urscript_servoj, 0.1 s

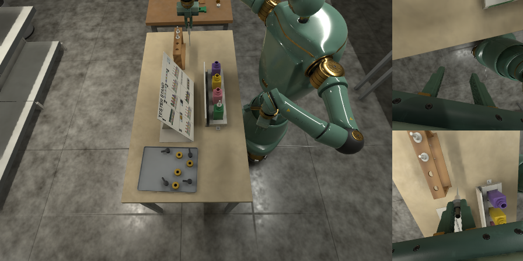R joints 117 61 -89 93 -131 136 -86, 486 -370 302, 1 -1 -100, -94 35 -1, 13. L joints 105 71 -86 128 138 -119 52, 378 301 211, 1 0 -100, -72 -70 -1, 50. Torso joints 305. Base. Camera 783 633 1071, -13 -43 -89, -94 34 -3
servoj([2.0465, 1.0565, -1.5509, 1.6283, -2.2893, 2.3731, -1.5060]) # right
rq_move(226) # right
servoj([1.8352, 1.2387, -1.5008, 2.2405, 2.4128, -2.0815, 0.9155]) # left
rq_move(139) # left
set_torso([0.305])
set_base([0.000, 0.000, 0.0000])

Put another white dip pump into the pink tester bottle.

servoj([2.0052, 1.0293, -1.4756, 1.7599, -2.2599, 2.3947, -1.3477]) # right
rq_move(234) # right
servoj([1.8353, 1.2387, -1.4984, 2.2408, 2.4147, -2.0838, 0.9173]) # left
set_base([0.000, 0.000, 0.0004])
